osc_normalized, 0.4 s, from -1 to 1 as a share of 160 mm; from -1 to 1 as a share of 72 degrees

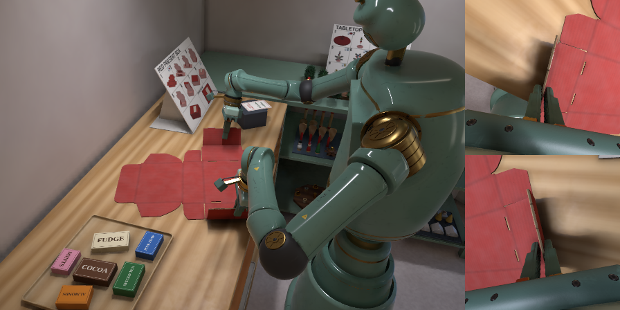R 544 -230 862, 11 25 -96, 33 -92 -20, 8. L 399 161 863, 23 -14 -96, 34 -91 22, 7. Base. Camera 255 945 1597, 17 -81 -56, -97 -25 5

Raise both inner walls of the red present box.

[-0.027, 0.058, -0.001, -0.097, -0.153, -0.014, 1.00, 0.015, -0.063, -0.006, 0.178, -0.058, 0.013, 0.93, 0.000, 0.000, 0.000]
